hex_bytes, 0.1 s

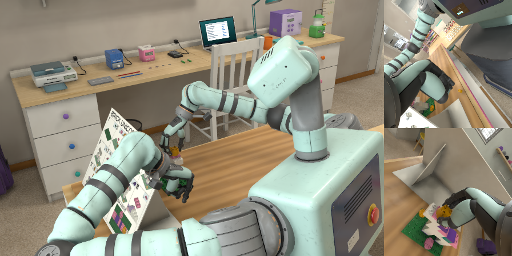R -85 637 1110, -1 100 -2, -87 -2 -49, 24, tips 13 19 104, 20 55 105, 4 56 105. L -44 586 774, 3 100 1, -84 3 -54, 0, tips 18 -37 67, 15 -40 105, 5 -37 63. Base. Camera 797, -2 45 89, 100 4 0

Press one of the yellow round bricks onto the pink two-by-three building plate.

7FD802818800800800E2C800800800800800800800800800800800800800800800FFF800800800800800800800800800800800800
